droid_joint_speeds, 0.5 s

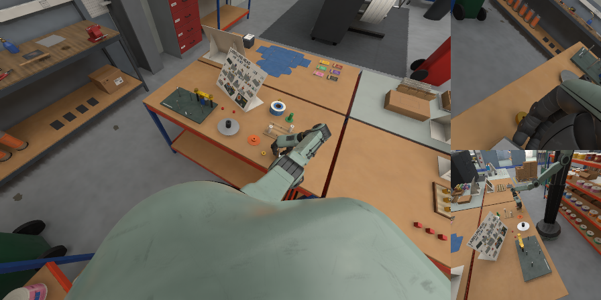R joints 73 47 37 33 -102 -117, 349 -526 57, 0 0 -100, 69 72 0, 14, tips 20 40 148, 31 73 150, 8 73 150, -13 48 80. Torso joints 755. Base. Head -26 59. Camera 90 -31 859, 45 -23 -86, -45 -89 0

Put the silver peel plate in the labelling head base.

[0.00, 0.01, -0.03, 0.00, 0.02, -0.01, 1.00, 0.000, 0.007, 0.000, -0.001, -0.013, 0.000, 0.000, -0.015, 0.000, 0.000, 0.000, 0.000, 0.000, 0.000, 0.000, 0.000, 0.00, 0.00]
